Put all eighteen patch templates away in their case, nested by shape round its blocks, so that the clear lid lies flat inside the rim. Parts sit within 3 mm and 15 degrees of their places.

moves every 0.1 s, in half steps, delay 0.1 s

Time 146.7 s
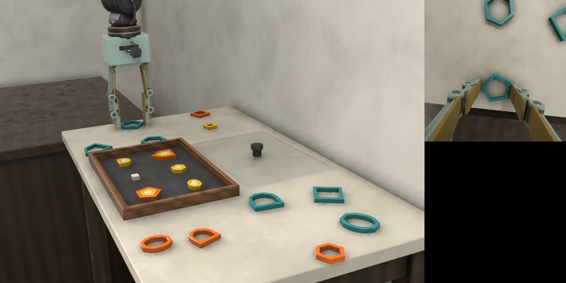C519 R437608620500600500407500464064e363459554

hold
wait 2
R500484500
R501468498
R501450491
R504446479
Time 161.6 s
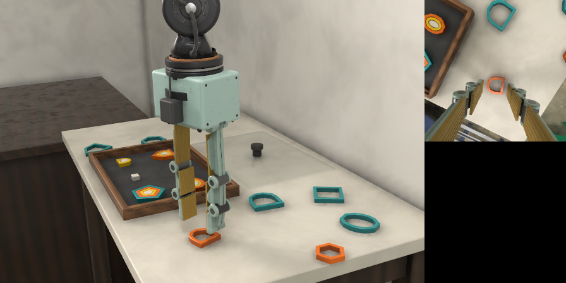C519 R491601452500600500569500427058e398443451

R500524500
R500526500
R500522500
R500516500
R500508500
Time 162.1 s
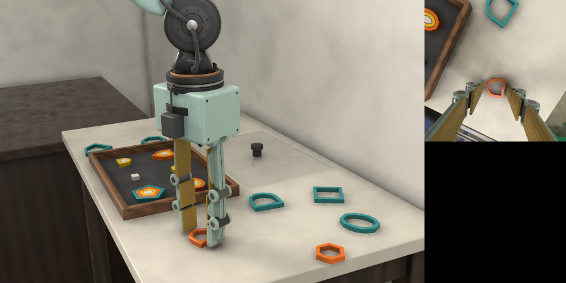C519 R490607452500600500569500427058e399447451

R500504500
R500502500
R500500500500500500476
hold
R500500500
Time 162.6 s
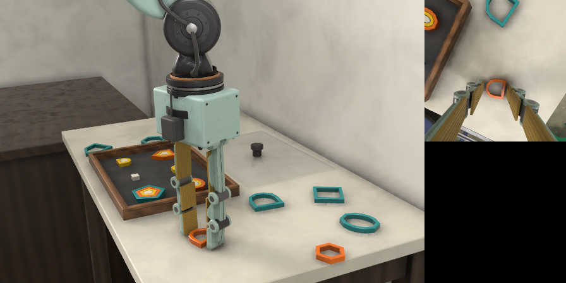C519 R490608452500600500569500427050e400448451

hold
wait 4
R500486500
R499468502
R496448507500504500500
R491444518500512500500
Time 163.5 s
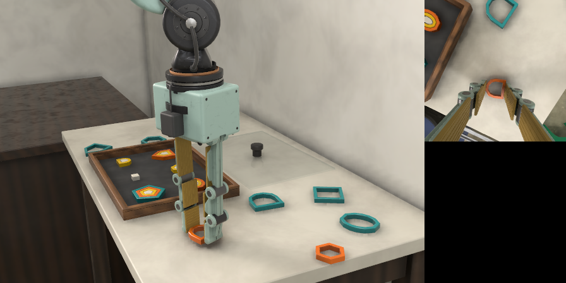C519 R490605452500600500569500427044e399445451

R475456546501528503500
R460472575501546503500
R450488594499558502500
R444494602499562502500
R442500606501564503500
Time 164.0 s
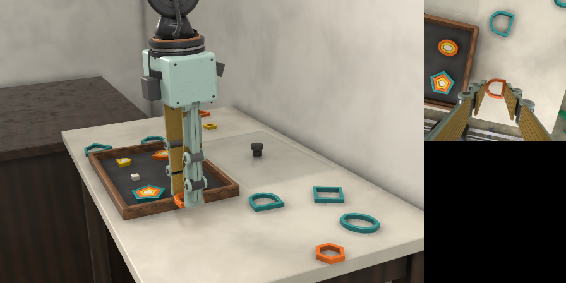C519 R483595467501600500541499409044e393432460

R443500604502564504500
R443500604502564504500
R442500606502566504500
R442500606502566501500
R443498604502564501500
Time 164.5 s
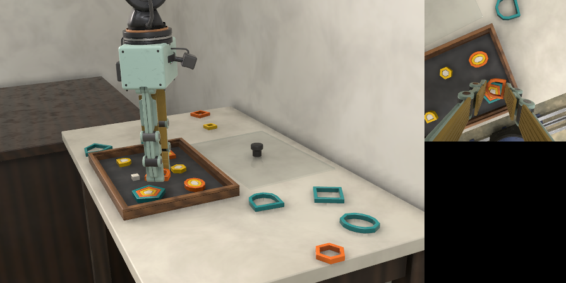C519 R467595496501600499480499402044e387425479

R443500604503564502500
R443502604503566502500
R443504604503566502500
R444510602502564501500
R449516596502558501500
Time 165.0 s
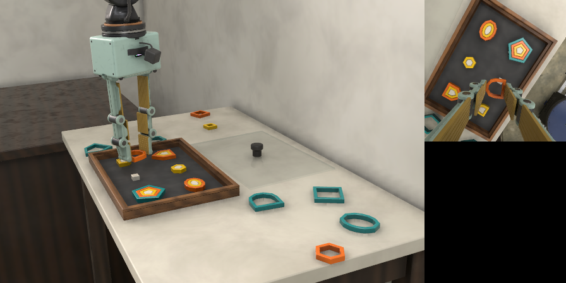C519 R452595524501600499427500432044e379421498

R461524570502542501500
R475524541503526502500
R491520518503512502500
R497514505
hold
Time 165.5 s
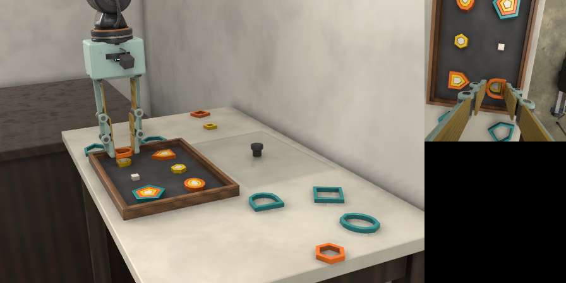C519 R444600541500600499408500461044e376424510

R501502498
hold
hold
R500502500
R500506500
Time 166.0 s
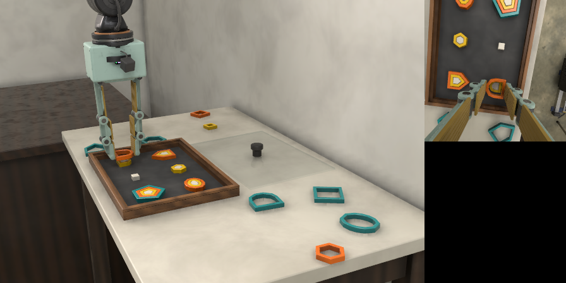C519 R444601541500600500408500461044e377425510

R500510500
R500512500
R500510500
R500510500
R500510500
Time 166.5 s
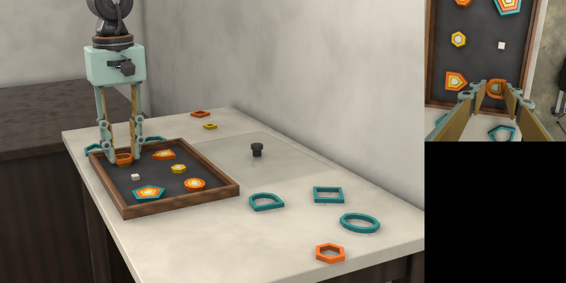C519 R443604541500600500408500461044e377426510

R500510500
R500508500
R500504500
hold
hold
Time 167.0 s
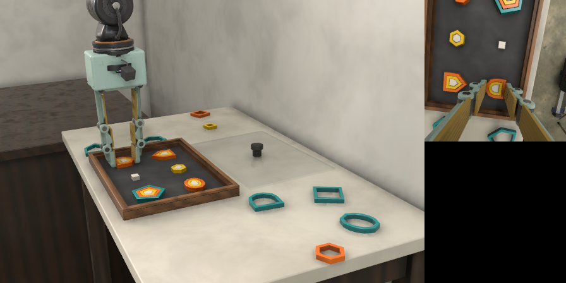C519 R444606541500600500408500461044e378428511

R500500500500502500514
R500500500500502500507
hold
hold
hold
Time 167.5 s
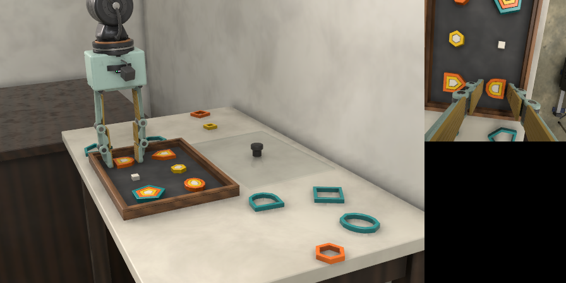C519 R443606541500600500408500462055e378428511

hold
R500498500
R500488500
R499474502500498500500
R494458506500496500505
R488452514500490500513
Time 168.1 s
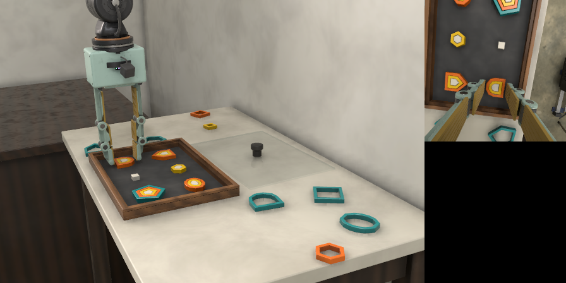C519 R443603541500600500408500461051e377426510

R471462533500474500500
R452480555500458500514
R434500574499444502500
R427514581499438502510
R432520577499442502500
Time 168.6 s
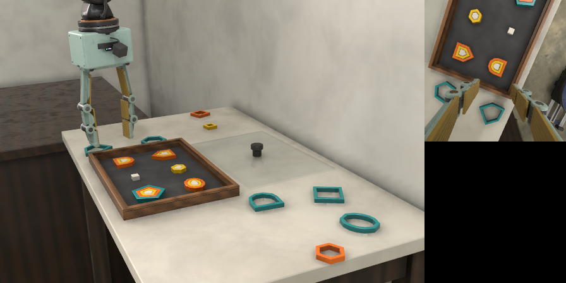C519 R435596550501600500420501440077e369418517

R441520564501452503500
R462518542502468501500
R481514521502484501500
R493506507
hold
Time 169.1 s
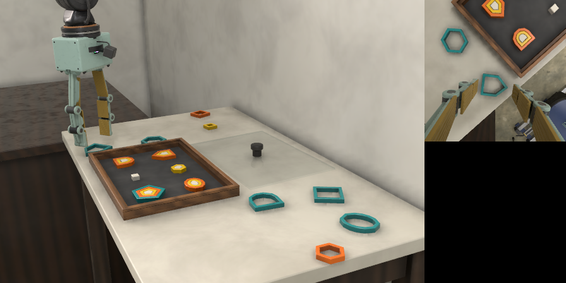C519 R421601567501600499454500411083e363420529

hold
R501508498
R500518500
R500524500
R500524500
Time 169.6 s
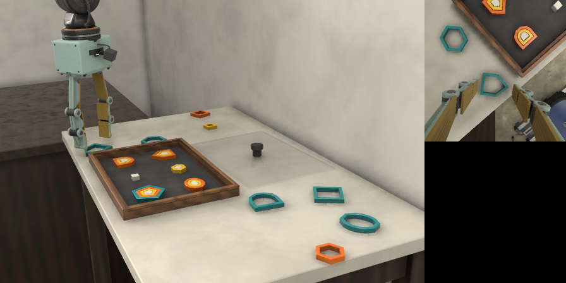C519 R420603567500600500453500411083e364422529

R500520500
R500516500
R500510500
R500506500
hold
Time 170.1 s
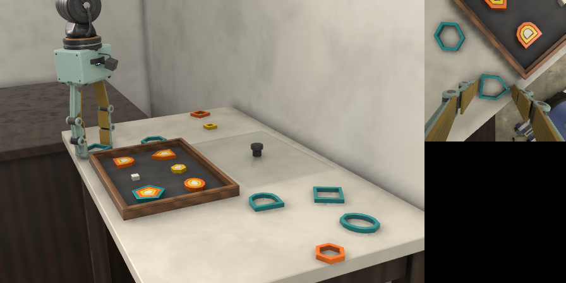C519 R420607567500600500453500412083e366425530

R500500500500498500476
hold
R500500500500500500500
hold
hold
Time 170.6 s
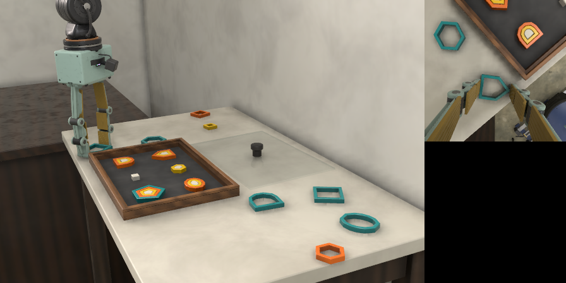C519 R421608567500600500454500411070e366425530

hold
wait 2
R500484500
R500468500
R505450496500504500500
R516446494500508500500
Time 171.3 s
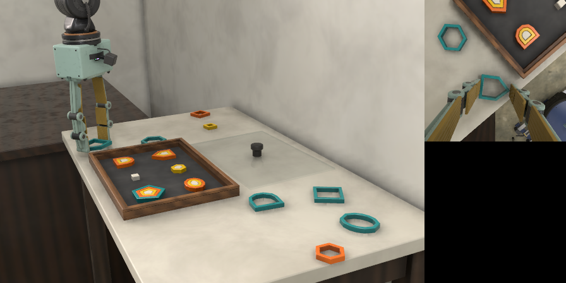C519 R420603567501600500454500411070e365423529

R540454486499518502500
R566472476499528502500
R589490467501538503500
R600498461500542500500
R603504460501544498500
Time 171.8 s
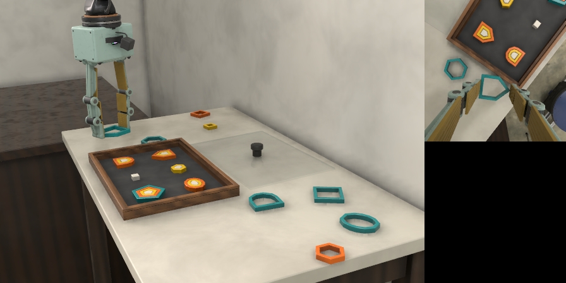C519 R436594561499600500433499426070e368421522

R604508463501546496500
R598514464501544496500
R589520467499538494500
R564524475499526494500
R537526484499516494500
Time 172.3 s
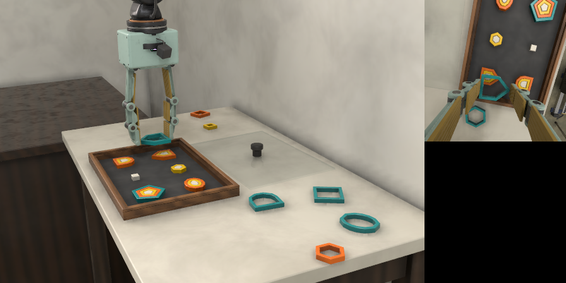C519 R461597551497600500410498456070e381435513

R517522492
R506516499501502496500
R499506502
hold
hold
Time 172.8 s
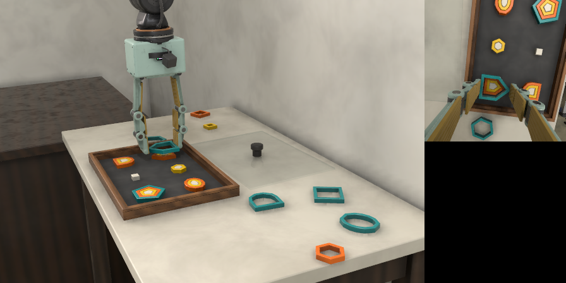C519 R465602549500600500408500461070e383440512

hold
R500504500
R500506500
R500510500
R500510500
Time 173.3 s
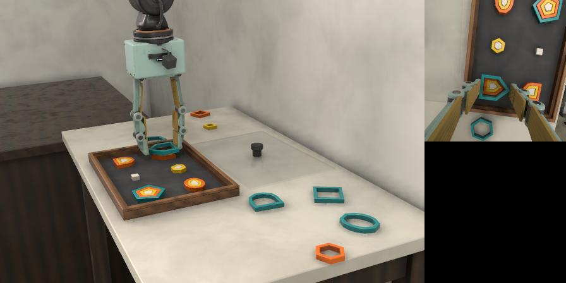C519 R465602549500600500408500461070e383440512

R500512500
R500512500
R500512500
R500510500
R500508500
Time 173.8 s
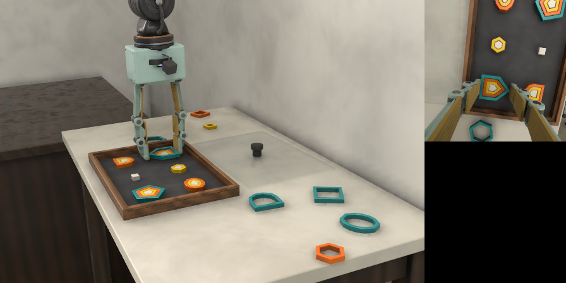C519 R465605549500600500408500461070e384443513

R500506500
hold
hold
R500500500500500500514
R500500500500500500507
hold
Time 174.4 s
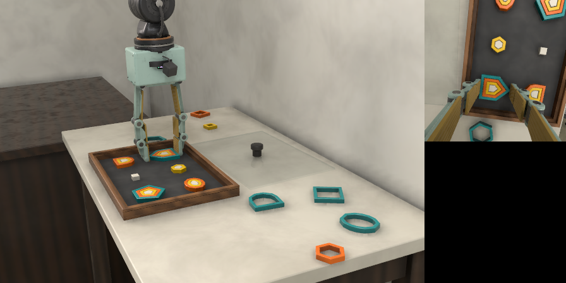C519 R465606549500600500408500461070e384444513

hold
R500498500
R500486500
R500470500
R503454507500496500500
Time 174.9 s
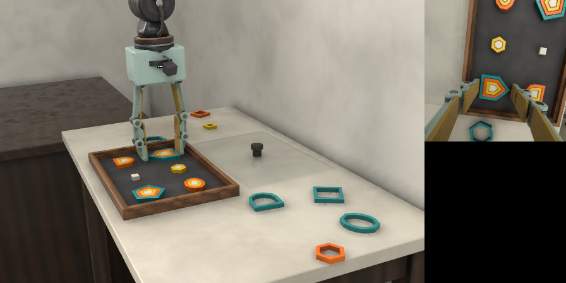C519 R465605549500600500408500461077e384443513

R506448516501488498488
R518458538502468497500
R528474559502450494474
R538492580501434491500
R543498591502424489488
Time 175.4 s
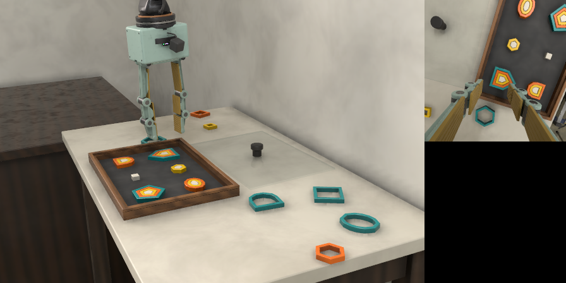C519 R469594557503600502419503441054e381438515

R546500597502422487500
R546504597501422484500
R546504597502420482500
R548506599500420481500
R547512596499422480500
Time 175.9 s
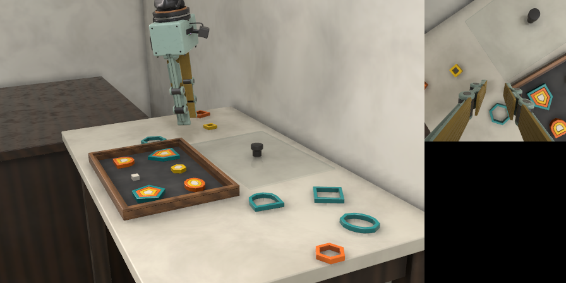C519 R479594580509599505472507404042e382454526

R546518597499424480500
R541526587499432480500
R535526574498442482500
R525520550500462486500
R517516525502480489500
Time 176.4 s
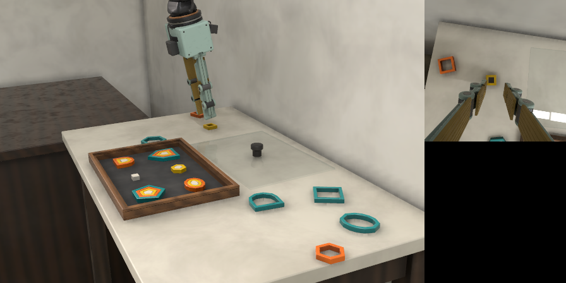C519 R491598605517598510545501411042e382480536

R511510509
hold
hold
hold
R500508500
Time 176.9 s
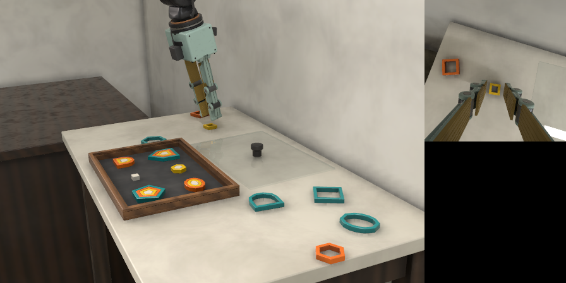C519 R494600609521597513553500415042e381483537

R500518500
R500524500
R500526500
R500522500
R500516500
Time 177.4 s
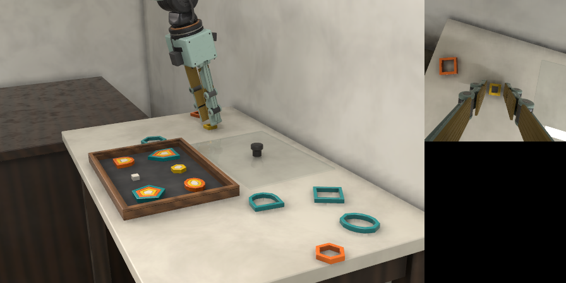C519 R494604609521597513553500415042e382486537

R501508498
R500506500
hold
R500500500500500500475
hold
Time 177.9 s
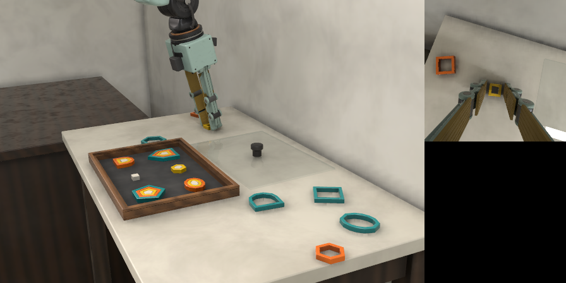C519 R494607609521597513553500415042e382488537

hold
hold
hold
hold
R500486500
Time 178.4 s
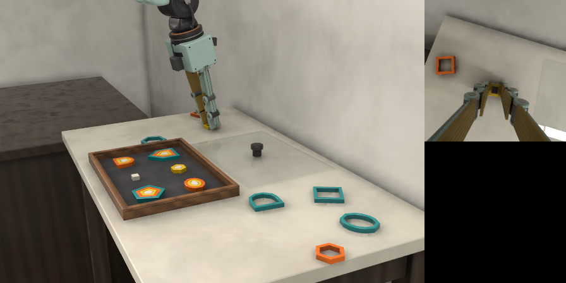C519 R494607609521597513553500415028e382488537

R498468499
R496448492
R493442481
R483456457499502502500
R473472436
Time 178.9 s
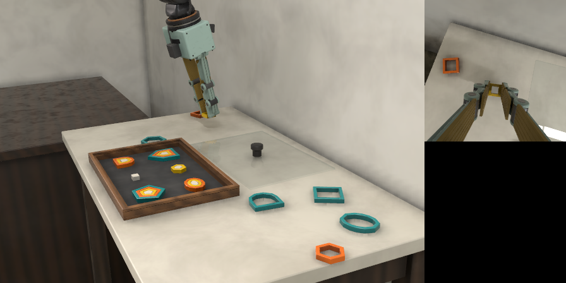C519 R493598607522597513553500415028e381476536

R463486418499504504500
R457490405499506504500
R453498393497506505500
R451500386497506505500
R448500382496506507500
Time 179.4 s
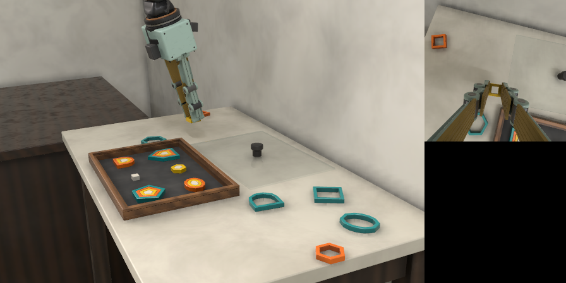C519 R481594581524596514549500413028e379445525

R449500378496506507500
R449500378496506507500
R448502379497506505500
R448502379497506505500
R448504379497506505500
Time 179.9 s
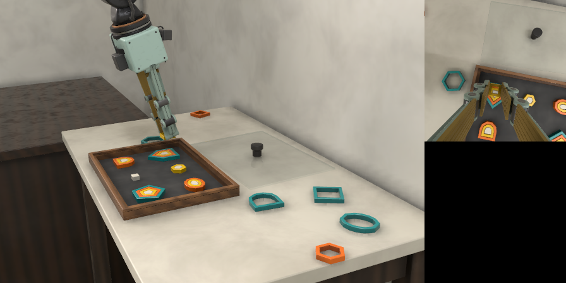C519 R467594549524596513544501410028e377424509

R451508382496506507500
R453514390497506505500
R461520407497504505500
R473526436
R487526465495502504500
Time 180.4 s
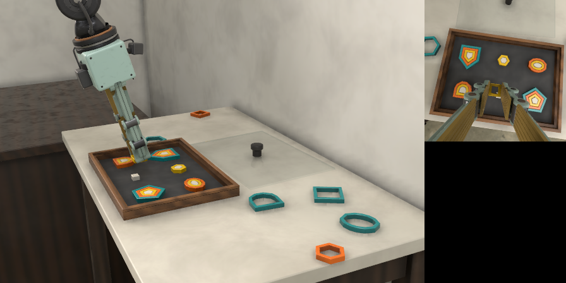C519 R454597520524597511540501408028e377414493

R494522487496502502500
R499514497
hold
hold
hold
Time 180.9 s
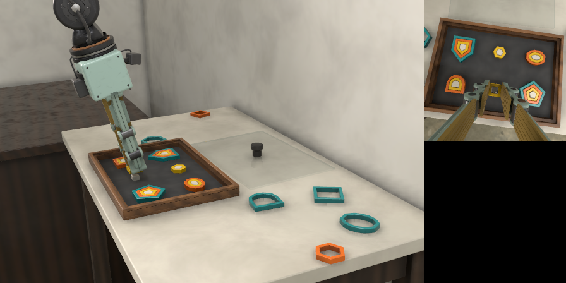C519 R453601517522597509539500408028e378416491

R500502500
R499506502
R499510502
R500512500
R501512498
R500510500
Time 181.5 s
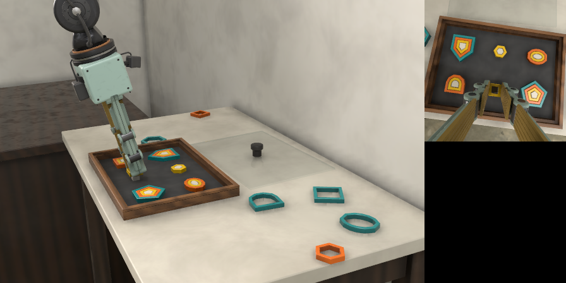C519 R453603517522597509539500408028e379417492

R500510500
R500510500
R500508500
R500504500
hold
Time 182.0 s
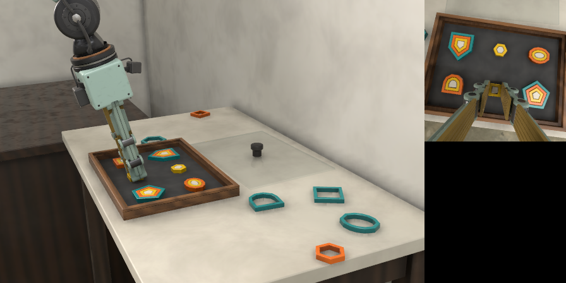C519 R453605517522597509539500408028e380419492

hold
R500500500500500500514
R500500500500500500507
hold
hold
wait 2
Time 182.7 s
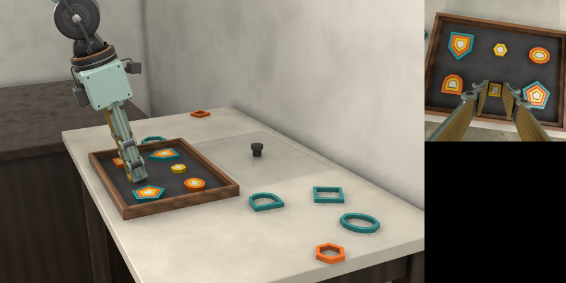C519 R453605517523597509539500408035e380419492

R500494500
R500480500
R502464497500500500504
R507452493
R526454479500500500510
R550468457
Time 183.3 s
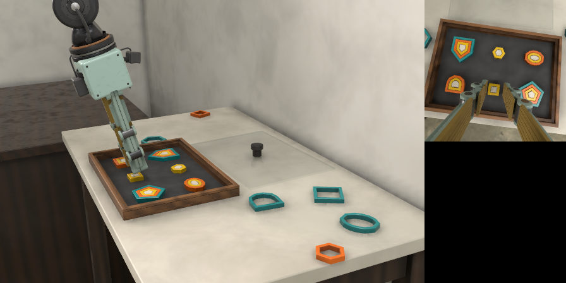C519 R454598516523597509539500408039e378414491

R573484436502500501509
R585494422
R593498417501502498503
R595502414
R595502414
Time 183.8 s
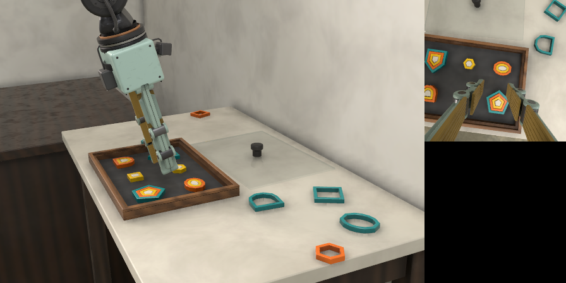C519 R473594499522597510539501408056e383418477

R595500414
R597500415499502494500
R595502414
R595502414500502493500
R596502417
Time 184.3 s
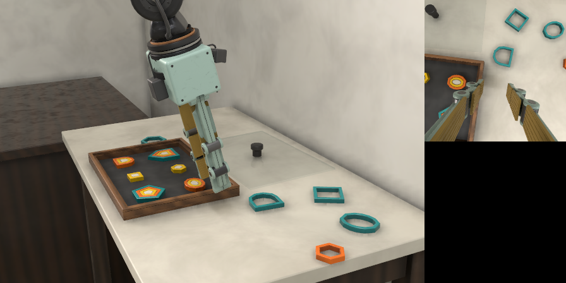C519 R495594478522597510538501408056e393432460

R597502415
R597504415
R593508417500502493500
R591514421
R585520429
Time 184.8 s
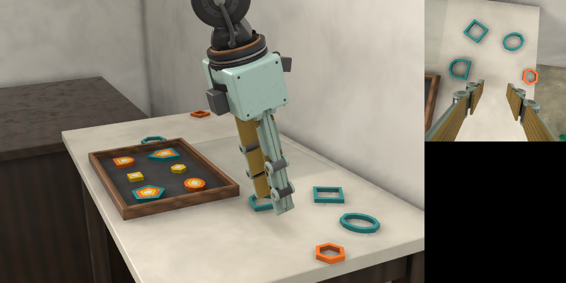C519 R521594454522597510538501407056e402454446

R573522440500502493500
R562522450
R548518464
R529518481
R515510495
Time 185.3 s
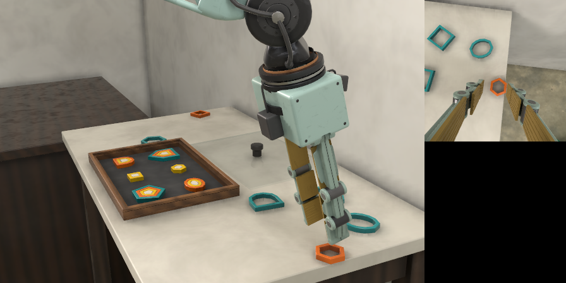C519 R540598436523597511537501407056e407485436

R507504500
hold
hold
R500510500
R500518500
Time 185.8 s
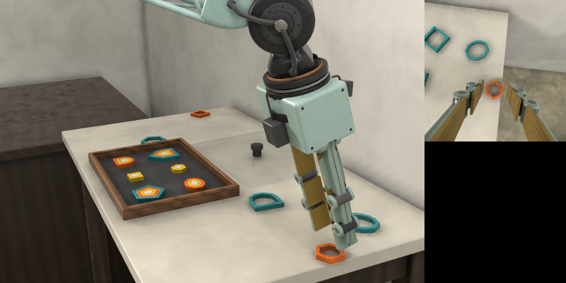C519 R542600435525596510537500407056e407487436

R500524500
R500524500
R500522500
R502518501
R502510501
